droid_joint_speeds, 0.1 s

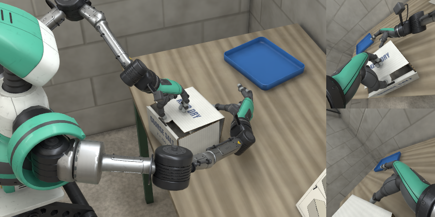R joints 89 35 -112 59 37 39 127, 671 -71 103, -6 97 -22, 98 10 16, 96, tips 15 -12 123, 24 106 124, 6 106 125, -10 41 66, -21 39 59. L joints 122 13 -108 107 69 -76 100, 471 -68 135, 3 0 -100, -100 -2 -3, 50, tips 15 -15 124, 24 -79 125, 6 -80 126, -10 -40 66, -22 -39 60. Torso joints 231. Base. Camera -119 -1173 1253, 34 67 -66, 87 -49 -5

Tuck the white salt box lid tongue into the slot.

[-0.02, -0.07, 0.00, -0.15, -0.01, 0.09, 0.03, 0.00, 0.000, 0.000, 0.000, 0.000, 0.000, 0.000, 0.000, 0.000, 0.000, 0.000, 0.000, 0.000, 0.000, 0.000, 0.000, -0.06, 0.00, 0.04, -0.13, 0.16, 0.03, -0.17, 0.48, 0.000, 0.000, 0.000, 0.000, 0.000, 0.000, 0.000, 0.000, 0.000, 0.000, 0.000, 0.000, 0.000, 0.000, 0.000, 0.000, 0.000, 0.000, 0.00]
